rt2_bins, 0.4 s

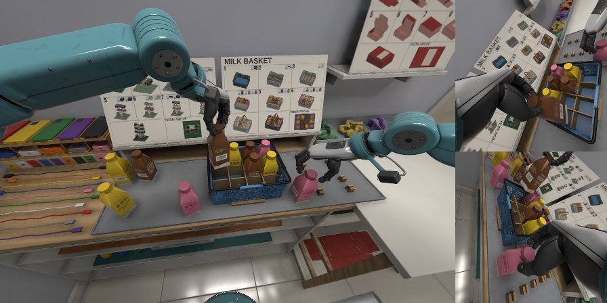R 408 -317 142, 0 0 -100, 74 67 0, 46, tips 15 16 125, 21 77 125, 4 77 125. L 512 -47 274, 0 0 -100, -76 65 0, 23, tips 15 -28 124, 21 -66 125, 4 -65 126. Camera 170 -15 513, 71 -13 -69, -18 -98 0

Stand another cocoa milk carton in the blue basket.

0 128 128 128 128 128 128 132 128 128 128 128 128 128 128 128 128 124 96 129 128 128 95 234 128 128 128 128 128 128 128 128 128
